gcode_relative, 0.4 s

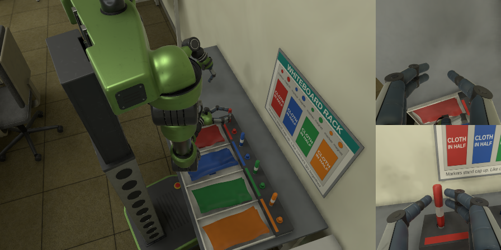R 475 82 109, 96 -26 2, -26 -96 0, 24, tips 0 -21 145, 12 20 146, -12 20 146. L 486 339 137, 0 0 -100, 76 -65 0, 35, tips 0 27 146, 12 -26 147, -12 -25 146. Base. Camera -95 -694 1227, 25 57 -78, 88 -46 -6

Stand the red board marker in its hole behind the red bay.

T1 G91 G1 X-6.2 Y1.7 Z1.3 A0.0 B0.0 C0.0 S56.0
T1 M100 (thumb) 0.0 -16.9 0.0
T1 M100 (index) 0.0 17.3 0.5
T1 M100 (middle) 0.0 17.2 0.2
T2 G91 G1 X-2.5 Y1.3 Z2.0 A0.0 B0.0 C0.0 S62.3
T2 M100 (thumb) 0.0 16.9 0.0
T2 M100 (index) 0.0 -16.6 0.1
T2 M100 (middle) 0.0 -16.5 0.1
